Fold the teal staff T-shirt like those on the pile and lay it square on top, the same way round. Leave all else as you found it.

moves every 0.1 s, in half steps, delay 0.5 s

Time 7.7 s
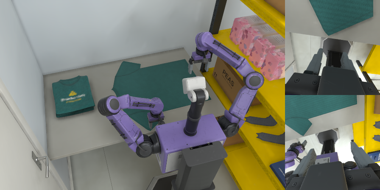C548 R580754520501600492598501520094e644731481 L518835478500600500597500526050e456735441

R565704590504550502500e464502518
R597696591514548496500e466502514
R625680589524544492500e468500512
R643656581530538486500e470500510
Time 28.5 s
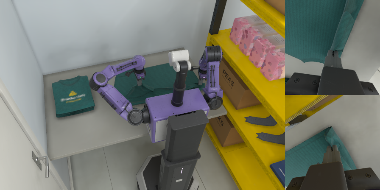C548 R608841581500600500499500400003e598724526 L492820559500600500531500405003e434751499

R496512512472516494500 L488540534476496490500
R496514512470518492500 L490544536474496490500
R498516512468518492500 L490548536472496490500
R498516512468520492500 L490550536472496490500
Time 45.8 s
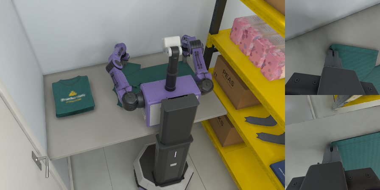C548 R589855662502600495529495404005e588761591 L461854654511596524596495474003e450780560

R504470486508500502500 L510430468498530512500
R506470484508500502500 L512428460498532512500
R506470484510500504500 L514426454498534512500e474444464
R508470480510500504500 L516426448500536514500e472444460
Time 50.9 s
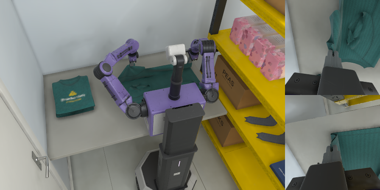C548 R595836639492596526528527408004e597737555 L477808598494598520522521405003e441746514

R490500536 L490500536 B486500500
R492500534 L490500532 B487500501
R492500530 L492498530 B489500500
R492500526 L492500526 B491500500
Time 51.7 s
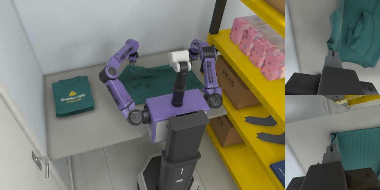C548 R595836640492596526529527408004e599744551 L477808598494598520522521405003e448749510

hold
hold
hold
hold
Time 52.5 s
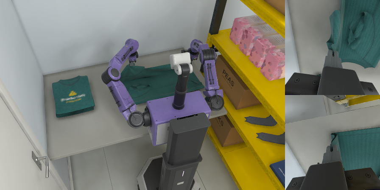C548 R595836640492596526529527408004e599748550 L477808599494598520522521405003e452751509

R502504492506500498500 L506512480508510500500
R504506488510500498500 L510518470512514498500
R504508486512502496500 L510522464516518498500
R506508484514502496500 L512528458518520498500
R506510482516502496500 L514532454520524498500
R508512482518502496500 L516536452520526496500
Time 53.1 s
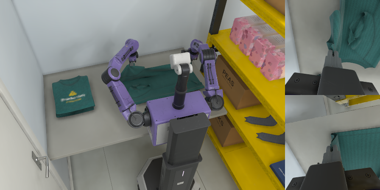C548 R595837640492596527528528408004e599747549 L477809599494598521521522405003e450750508

R508512480520502494500 L518538448522526496500
R508514480520502494500 L518542446524528496500e440532444
R508516480520502494500 L520544446524530496500e440538442
R508518480522502494500 L520548446526530496500e440546442
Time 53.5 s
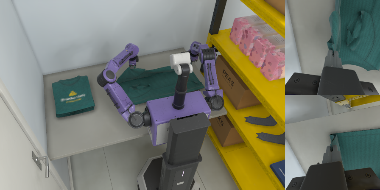C548 R595838638494595532528532410004e598745547 L478812594497596528514529405003e445750503

R506518480522502494500 L520550446526532496500
R508518478522502494500 L520552446528532496500
R506518478522502494500 L520554446528532496500
R506518480522502494500 L518556446528532496500
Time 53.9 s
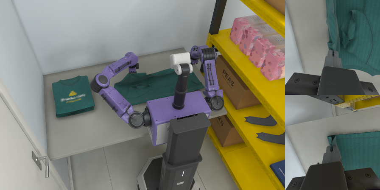C548 R597840636497591541529540413004e597741544 L480818586503592540501540408003e435753494

R506518482520502494500 L518552452526528496500
R506514488516500496500 L514538464518522496500
R504508492 L508520480510512498500
L504508492
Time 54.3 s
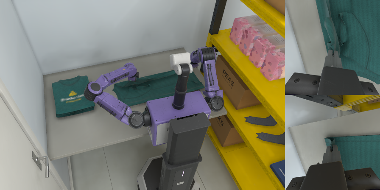C548 R598843632501585553529550419004e596739541 L484827577514584552486554417003e424762483

hold
hold
hold
hold
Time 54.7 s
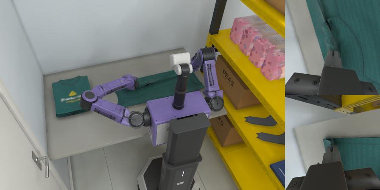C548 R598845629504579561531557424004e596738541 L486834570524576560476564427003e419770476

R502506496506502498500 L504516488508508500500
R504512492512502498500 L508532476516516498500
R504516488516502496500 L512546466520522498500
R504516486518502496500 L512548464522524496500
R504516486516502496500 L512546464520524496500
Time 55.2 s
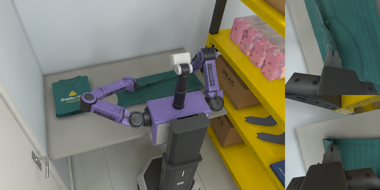C548 R599846629503578562531558425004e596738541 L486835569525576560475565428003e419770476

R504514488516500496500 L510542468520522496500
R504512490514500496500 L510538472518520498500
R502512492512500496500 L508534478514516498500
R502508494 L506524484510512500500
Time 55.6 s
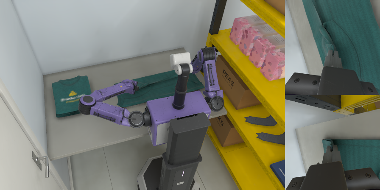C548 R599847628505576565531561427004e596739541 L487839567529572563471569434003e417775472

hold
R500502498502500500500 L500504496502502500500
R500500500
L500500500
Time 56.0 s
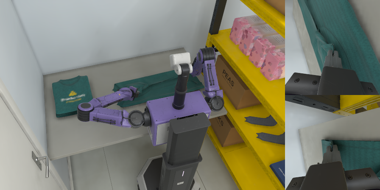C548 R600850626507569572532567433004e595740543 L489846561539564566464577447003e415784465

hold
hold
hold
hold
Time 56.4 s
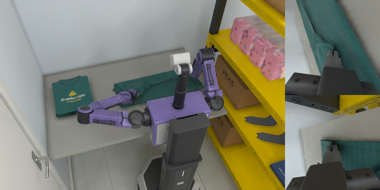C548 R600851625508567574533568434004e594741543 L489849560542562567463579451003e415785464

R498492510 L492474524496494502500
R494484520498500500500 L484448550490488502500
R490478530 L479426572486484504500e514438554
R490476532496500500500 L477418580482482506500
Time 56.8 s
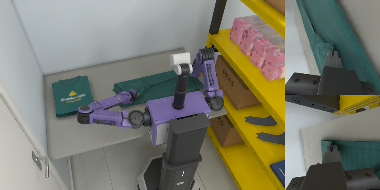C548 R600851625508567574533568435004e594741543 L489849560542562567463579451003e415785464

R490474532496500500500 L475416582482480506500
R490474532496500502500 L475412582482480506500
R490474532496500502500 L475412580484480506500
R490474534496500502500 L477412582484480506500e540436558
R488474534496500500500 L477414582484478506500
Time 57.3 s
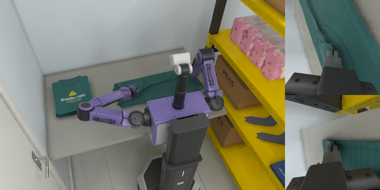C548 R599849628508568573533568434004e594741543 L487843566538565566465576446003e416780468

R488474534496500500500 L477414582482478504500
R488474532496500500500 L475414582482478504500
R490474534 L477418582484480504500
R488480536498500500500 L475434586488486504500
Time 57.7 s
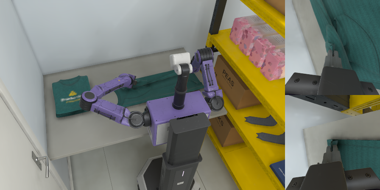C548 R598845633507569572532566432004e592740542 L483830579529572563469569435003e421768478

R488486538 L475454584
L482484556
R496500512 L494508518
R500506496 L504528482506504500500e480514486
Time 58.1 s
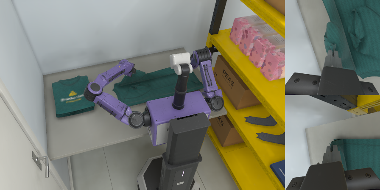C548 R596840639507571570532565431004e588741542 L479815594518579558476561424003e430757490

R504510486502500500500 L512542458508508498500
R506514480504500500500 L516550448510512496500
R506516480 L518556446510512496500
R506518480 L518556446510514496500
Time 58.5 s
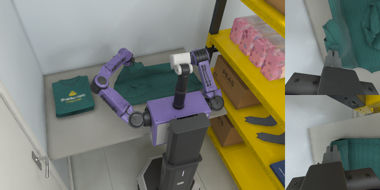C548 R594838644507572569532564430004e586743543 L476808605515582555478557421003e436755497

R506516482502500500500 L518556444510514496500
R506516480504500500500 L518554444512514496500
R506516480 L518556444512514496500
R506518480504500500500 L520556446512514496500
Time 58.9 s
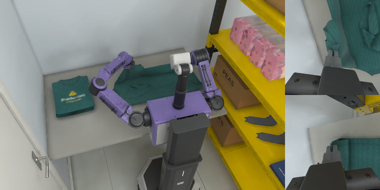C548 R594840643507572569532564430004e587743543 L477813601517580558476560424003e432758494

R508518482 L520556446510514496500e470542462
R508518480 L520556444510514496500
R506516480504500500500 L518554444510514496500
R506516480 L518554444512514496500
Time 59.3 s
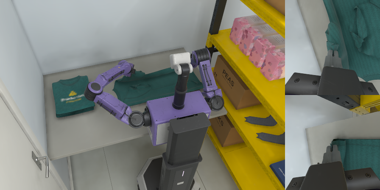C548 R595843639507570571532565431004e589743543 L480823591523575561472566430003e425763486

R506516480504500500500 L518554444512514496500
R506518480 L518556444512514496500
R506518482502500500500 L518556446512514496500
R506518480502500500500 L518556446512514496500
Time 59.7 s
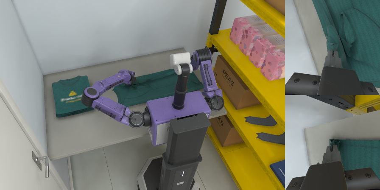C548 R596845637508569572532566432004e590742544 L482831584529572563468570436003e422768482

R506516482504500500500 L518552448512514496500
R504510486 L514538462
R504506492
L504508490
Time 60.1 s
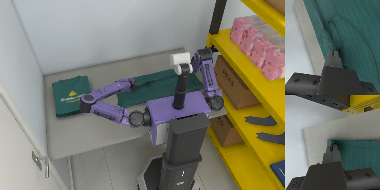C548 R597848633508568573532567434004e592743544 L485841574536566566465575443003e417777474

hold
hold
hold
hold
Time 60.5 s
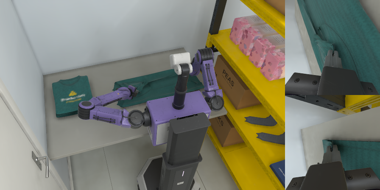C548 R598851631508567574532568434004e593743545 L487848567541562567463578450003e416782470

hold
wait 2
R500500496 L496502494
R502500494500500500510 L494504488500500500510
R500498496500500500507 L496502490500500500508
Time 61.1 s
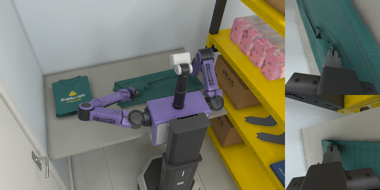C548 R598851630508567574532568435004e594743545 L487849566542562567463579451003e415783469

R498494500500500500515 L500496496500500500509
R496492506 L502492502
R496492506 L502490504
R500494494496500500500 L498492494496500504500
R506494478490500500500 L492494482490500508500
R510496466486500500500 L488494472484500510500
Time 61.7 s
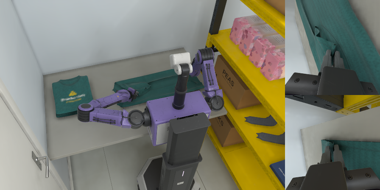C548 R598851630508567574532568435022e594743545 L487849564542562567463579451022e415784467

R512498460484500502500 L486494468482500510500
R512498460484500502500 L484496466482500510500
R512496460482498502504 L484494468480498510505
R508484460476492498500 L484478478476490510500
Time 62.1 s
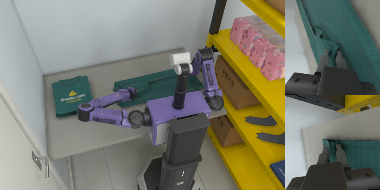C548 R598850629508568573532567433022e593741543 L487848564541563566462577449021e415783467

R506470456468486494507 L484460488472480510508
R506458456464480492500 L482446498468472510500
R504452454462476490504 L482440502466468510504
R504452454460474490500 L480438504466468512500
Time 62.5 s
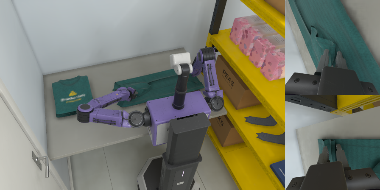C548 R600849624507574567532562429022e595739541 L484847559537571560458571443021e415781464

R504452454460474490505 L480436504466466512505
R504450456460474490500 L480436504466466512500
R506452456462474490500 L482436504466466510500
R506464464470472490500 L490446504472460504500e536436536
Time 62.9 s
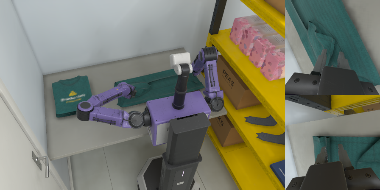C548 R601844616504585553540547422035e596732534 L481840557526582551463557427035e417774466

R506480470478470492500 L500456502480456498500
R506492476486466494500 L506464500486450494500
R504498480490466494500 L508468498490448494500
R506500482492464496500 L510470498490448494500
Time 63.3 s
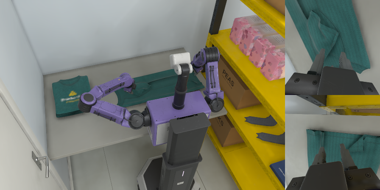C548 R601837610502593537552530420040e596729529 L478832558514591540473542414040e420765470

R506502482492464496500 L510472498492448494500
R506502482492464496500 L510472500492448492500
R504502480492466496500 L510472498492448492500
R504500480492466496500 L508472498492448492500e532464508
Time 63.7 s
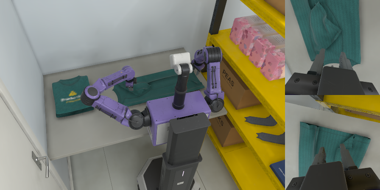C548 R602834605501597525568518429040e600727526 L478824558505595531499531405040e426753475

R504500480494466496500 L508472498490448494500e534464508
R504500482494466496500 L508472498490448492500e534466508
R504502482492466496500 L510472498490448492500e536464508
R506502482492466496500 L510470498492448492500e536466506
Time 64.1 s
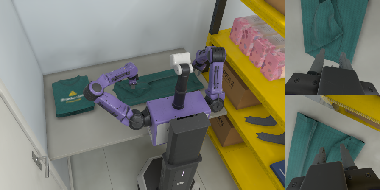C548 R603834602499598521581514443040e605726526 L480820558500596528527526407040e432746477

R506500482492464494503 L510472498492448494503
R506500482494464496500 L508472498492448494500
R504500480494464496500 L510472498492448494500
R504500480492466496500 L508472498492448492500
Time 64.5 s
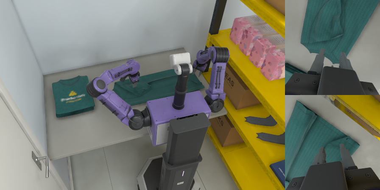C548 R603834599497598517590510458040e609726525 L481815557497597522553520418040e437740478

R504500480492466496500 L510470498490450492500
R504502482492466494500e526504500 L510472498490448492500
R504502482492466496500e526504500 L508472498490448492500
R506502482492466496500e524504500 L510472498492448492500
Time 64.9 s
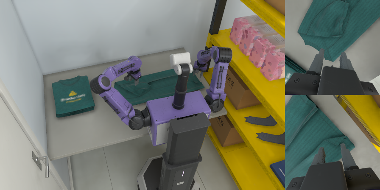C548 R604834596497599513597506476043e613726525 L482811557495598517575515436043e443735479

R506500480492466496500e520502498 L510470500492448494500
R506500480494464496500 L510470498492448494500
R504500480494464496500 L508472498490448492500
R504502482494464496500 L508472498492448492500e526488502
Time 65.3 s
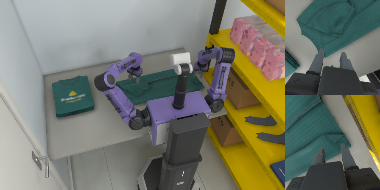C548 R605834593497600508600504493043e616726524 L484807557495599511589509455043e448732479

R504502484492468496500 L508474498492452492500
R502500488494476496500 L506480500494464496500
R502500492
hold
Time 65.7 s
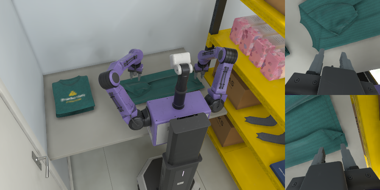C548 R606834590498600504599501514043e620727524 L485802557497600504599504486043e455727479

hold
R500500500
hold
hold
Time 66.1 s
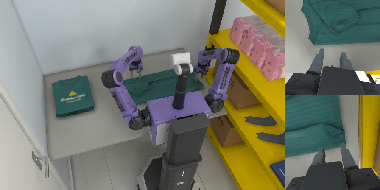C548 R606835588500600500596500529043e622727524 L486798556499600500600500508043e459726479

L500502500
Re500494506 Le496492502
R500502500e500488512 Le496484504
Re498480518 Le494476506
Re496476522 Le494470510
Re496472526 Le494464512
Re494468528 Le494460514
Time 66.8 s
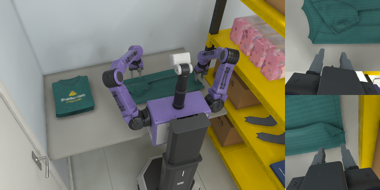C548 R606835588500600500596500529043e622727524 L487798556499600500600501509043e459726479

Re494466532 L500502498e496456516
Re494466534 Le496454518
Re494466534 Le496452518
Re492466534 Le496452520
